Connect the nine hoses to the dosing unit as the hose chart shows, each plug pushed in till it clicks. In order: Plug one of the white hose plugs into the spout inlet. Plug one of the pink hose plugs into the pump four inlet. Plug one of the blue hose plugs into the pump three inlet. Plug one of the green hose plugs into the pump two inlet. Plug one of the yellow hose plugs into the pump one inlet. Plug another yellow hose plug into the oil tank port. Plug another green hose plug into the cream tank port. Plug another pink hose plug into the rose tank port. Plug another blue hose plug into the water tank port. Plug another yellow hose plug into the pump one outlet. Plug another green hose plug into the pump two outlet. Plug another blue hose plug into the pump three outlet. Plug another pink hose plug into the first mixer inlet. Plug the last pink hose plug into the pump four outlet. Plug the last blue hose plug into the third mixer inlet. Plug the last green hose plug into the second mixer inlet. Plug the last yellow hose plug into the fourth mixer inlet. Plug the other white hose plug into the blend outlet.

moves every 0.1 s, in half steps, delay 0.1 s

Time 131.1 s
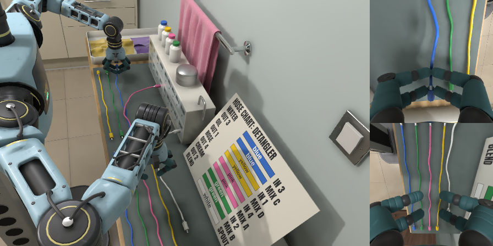C544 R493671372499600499594501534024t519480609i519520609m481520609r481480609e466616299 L441693523501600499402501482000t519507610i519492610m481487609r481512608e367617530

L518490482502534501500
L518492482500536500500
L518492480500538500500
L520492481501538498500
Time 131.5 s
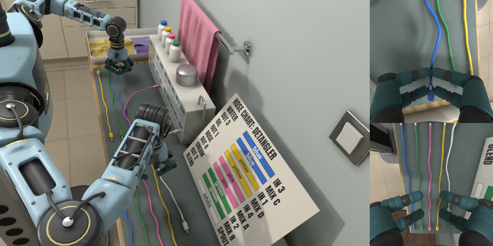C544 R493671372499600499594501534024t519480609i519520609m481520609r481480609e466616299 L444691521500600500400500502000t519507610i519492610m481487609r481512608e370620530

L520492481501540498500
L519496483503538499500
L519498483503538499500
L518500482503538499500
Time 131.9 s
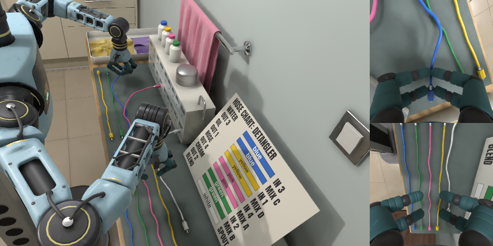C544 R493671372499600499594501534024t519480609i519520609m481520609r481480609e466616299 L448690518501600501403501525000t519507610i519492610m481487609r481512608e373622530

L518500480500542500500
L519502478500544500500
L520504476501546498500
L519504478503546499500
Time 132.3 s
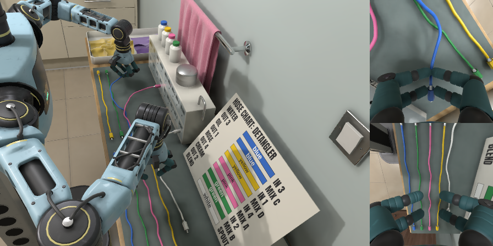C544 R493671372499600499594501534024t519480609i519520609m481520609r481480609e466616299 L452691515501600501412501548000t519507610i519492610m481487609r481512608e377625530

L517504477503546499500
L517504477503546499500
L517504479501544498500
L518504480501542498500
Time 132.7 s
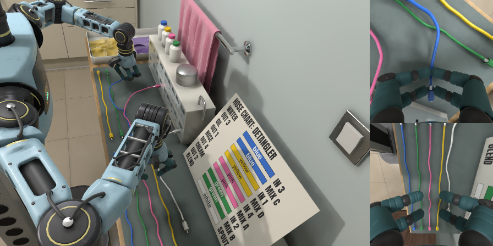C544 R493671372499600499594501534024t519480609i519520609m481520609r481480609e466616299 L455692511502600502429500570000t519507610i519492610m481487609r481512608e381628530

L519504483501540498500
L519504483501536498500
L519504487501532498500
L519502489501528498500
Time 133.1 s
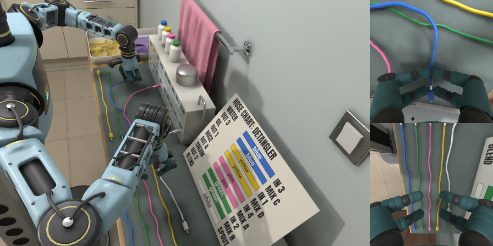C544 R493671372499600499594501534024t519480609i519520609m481520609r481480609e466616299 L459693508503600502447500585000t519507610i519492610m481487609r481512608e384630529

L520502492501524498500
L519502493501520498500
L518502495501518498500
L515500496501514498500
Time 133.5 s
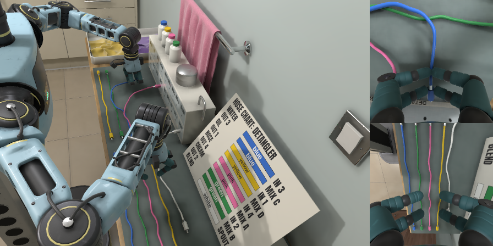C544 R493671372499600499594501534024t519480609i519520609m481520609r481480609e466616299 L463693507504600501460500592000t519507610i519492610m481487609r481512608e387632528

L514500498501510498500
L513500502500506500500
L513500502500504500500
L513500502
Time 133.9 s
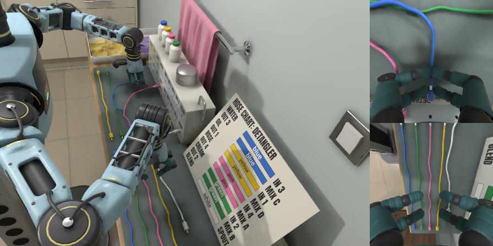C544 R493671372499600499594501534024t519480609i519520609m481520609r481480609e466616299 L465693507504600501465500594000t519507610i519492610m481487609r481512608e390633528

L513500504
L515500505
L520498505
L522498506e521498497
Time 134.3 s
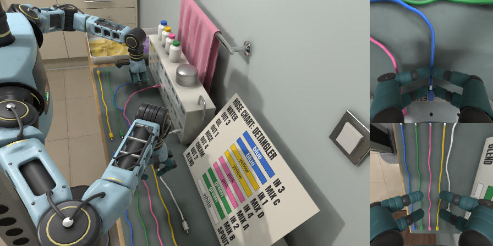C544 R493671372499600499594501534024t519480609i519520609m481520609r481480609e466616299 L468694508504600501466500594000t519507610i519492610m481487609r481512608e392634527

L523498509
L523498509
L520498509
L513498506
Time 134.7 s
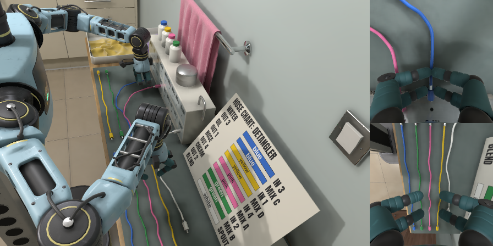C544 R493671372499600499594501534024t519480609i519520609m481520609r481480609e466616299 L472694509504600501466500594000t519507610i519492610m481487609r481512608e396634526

hold
hold
hold
L500498500i500507495m500505497r500495497
L502498501t500495496i500508494m500506496r500494496
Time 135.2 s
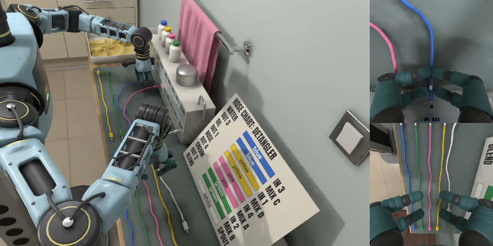C544 R493671372499600499594501534024t519480609i519520609m481520609r481480609e466616299 L474693510504600501466500594000t519507610i519492610m481487609r481512608e397635526

L507496503
L508496506t500494496
L511496505
L509498504
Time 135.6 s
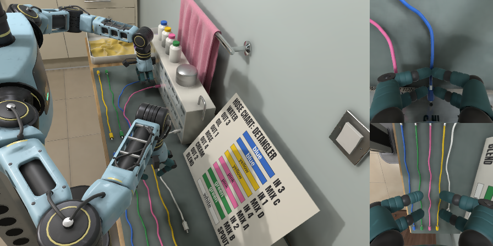C544 R493671372499600499594501534024t519480609i519520609m481520609r481480609e466616299 L475693510504600501466500594000t519507610i519492610m481487609r481511608e398635526

L508498502
L506498501
L506498501
hold
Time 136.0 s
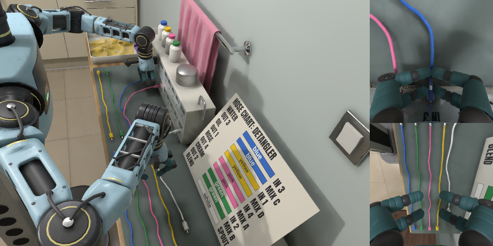C544 R493671372499600499594501534024t519480609i519520609m481520609r481480609e466616299 L477693511504600501466500594000t519507610i519492610m481487609r481511608e399635525

L504500502m500506496
L504500502
L504500502
hold
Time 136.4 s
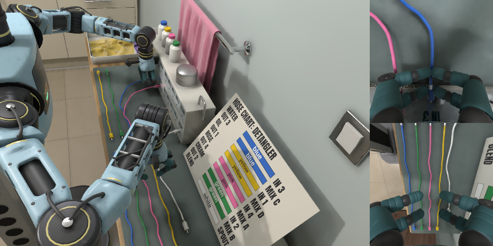C544 R493671372499600499594501534024t519480609i519520609m481520609r481480609e466616299 L477693511504600501466500594000t519507610i519492610m481487608r481511608e400635525

hold
L504500502
hold
L505498503
Lr500495497
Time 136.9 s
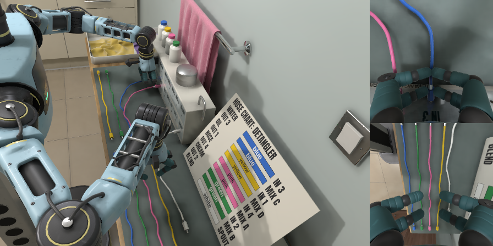C544 R493671372499600499594501534024t519480609i519520609m481520609r481480609e466616299 L477693511504600501466500594000t519507610i519492610m481487608r481511608e400635525

L498500499
L498500499
hold
hold
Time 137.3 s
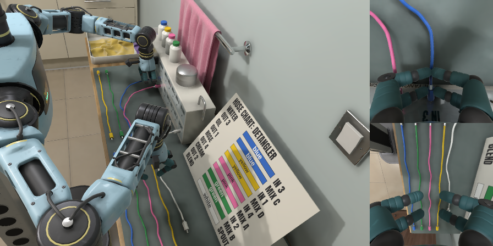C544 R493671372499600499594501534024t519480609i519520609m481520609r481480609e466616299 L478693511505600501466500594000t519507610i519492610m481487608r481511608e400635525

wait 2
Lr500494497
L501498498500502500500i500509494m500507496
hold
L502498501r500494496
L504498502
hold
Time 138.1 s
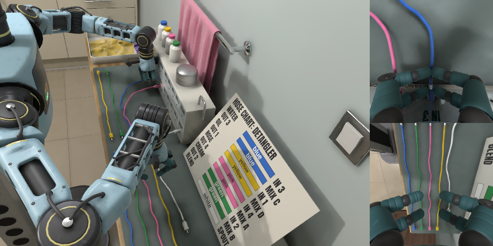C544 R493671372499600499594501534024t519480609i519520609m481520609r481480609e466616299 L478693511505600501467500594000t519507610i519493610m481487608r481511608e400635525

L504498500
hold
L506498501
hold
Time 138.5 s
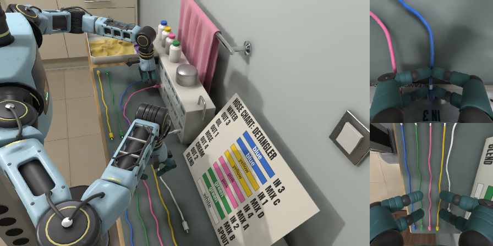C544 R493671372499600499594501534024t519480609i519520609m481520609r481480609e466616299 L478693511505600502467500594000t519507610i519493610m481487608r481511608e401635525

L505498503
L505500503
L507500503
hold
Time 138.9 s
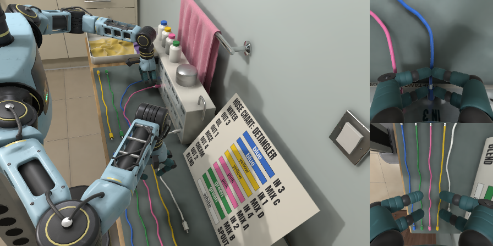C544 R493671372499600499594501534024t519480609i519520609m481520609r481480609e466616299 L478693512505600502467500594000t519507610i519493610m481488608r481511608e401635525

L508498502
hold
L509498504
L509498504
